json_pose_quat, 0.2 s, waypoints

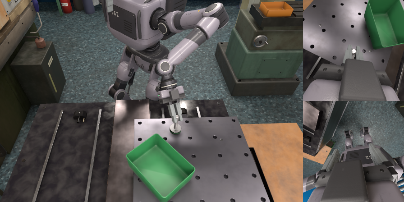R 277 35 320, 0 0 -100, 0 -100 0, 94. L 406 603 77, 32 63 -71, 89 -45 0, 13. Camera 899 914 769, -51 -47 -72, -68 73 1
{"right": {"position": [0.277, 0.035, 0.320], "rotation": [0.000, 1.000, 0.000, 0.000], "gripper": 0.094}, "left": {"position": [0.406, 0.603, 0.077], "rotation": [0.200, -0.786, -0.485, -0.327], "gripper": 0.013}}

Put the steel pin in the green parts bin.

{"left": {"position": [0.406, 0.603, 0.115], "rotation": [0.199, -0.787, -0.486, -0.322], "gripper": 0.000}}
